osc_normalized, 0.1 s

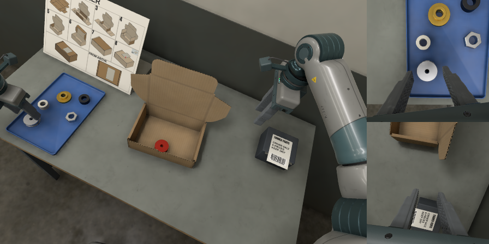R 693 -386 236, 0 5 -100, 100 -7 0, 39. L 589 345 65, 14 -1 -99, -8 -100 0, 61. Camera 266 -156 806, 51 -2 -86, 20 -97 14

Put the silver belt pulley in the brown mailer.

[0.000, 0.000, 0.000, 0.000, 0.000, 0.000, 0.39, 0.000, 0.003, -0.001, -0.003, 0.002, 0.006, 0.05]
